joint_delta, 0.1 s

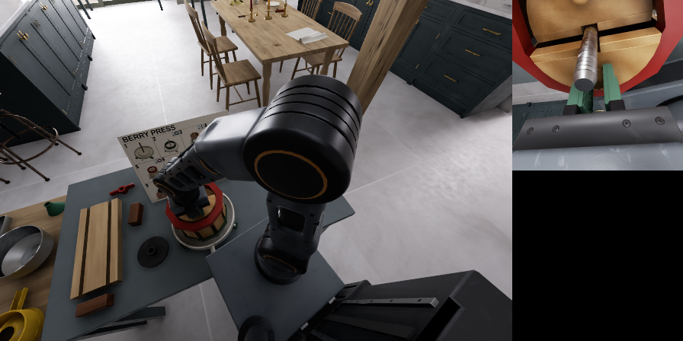R joints -33 -1 139 0 42 -138, 298 153 969, 0 0 -100, -17 -99 0, 17. Torso joints 505. Base. Camera 0 127 1522, 48 -31 -82, -55 -84 0

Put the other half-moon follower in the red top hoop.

R499509502500489501483 B500500500
